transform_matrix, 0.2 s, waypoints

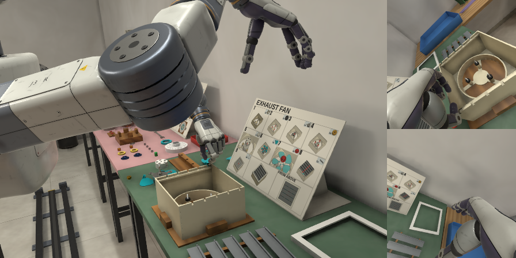R 622 -123 1260, 0 0 -100, 100 0 0, 96, tips 15 -12 123, 21 106 124, 4 106 125, -13 107 122, -28 104 102. L 542 214 926, 3 -7 -100, -20 98 -7, 13, tips 18 -27 106, 17 -67 108, 7 -43 74, -10 -40 66, -21 -40 59. Base. Camera 353 -763 1346, 14 95 -29, 98 -17 -8
right matrix: 0.000 1.000 0.000 0.622 1.000 0.000 0.001 -0.123 0.001 0.000 -1.000 1.260; gripper: 0.096; thumb: 0.015 -0.012 0.123; index: 0.021 0.106 0.124; middle: 0.004 0.106 0.125; ring: -0.013 0.107 0.122; little: -0.028 0.104 0.102
left matrix: -0.980 -0.198 0.031 0.542 -0.199 0.978 -0.066 0.214 -0.017 -0.071 -0.997 0.926; gripper: 0.013; thumb: 0.018 -0.027 0.106; index: 0.017 -0.067 0.108; middle: 0.007 -0.043 0.074; ring: -0.010 -0.040 0.066; little: -0.021 -0.040 0.059
base: 0.000 0.000 0.000

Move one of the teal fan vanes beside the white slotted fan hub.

left matrix: -0.939 -0.340 0.042 0.550 -0.342 0.936 -0.081 0.271 -0.012 -0.090 -0.996 0.924; index: 0.017 -0.066 0.108; middle: 0.007 -0.044 0.073; ring: -0.010 -0.041 0.066; little: -0.021 -0.040 0.058
